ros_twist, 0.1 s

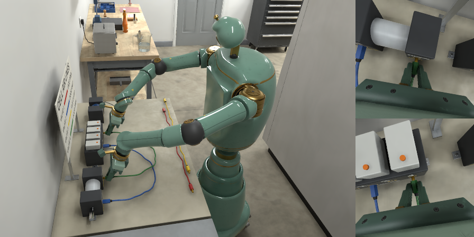R 653 -82 911, 42 0 -91, 0 -100 0, 15. L 653 244 912, 42 0 -91, 0 -100 0, 15. Base. Camera 589 1164 1843, -20 -80 -57, -98 20 5

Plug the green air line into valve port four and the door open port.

right_twist: {linear: {x: 0.040, y: 0.005, z: 0.000}, angular: {x: 0.00, y: 0.00, z: 0.00}}
right_gripper: {position: 0.000}
left_twist: {linear: {x: 0.029, y: 0.004, z: 0.000}, angular: {x: 0.00, y: 0.00, z: 0.00}}
left_gripper: {position: 0.000}
cmd_vel: {linear: {x: 0.000, y: 0.000}, angular: {z: 0.00}}
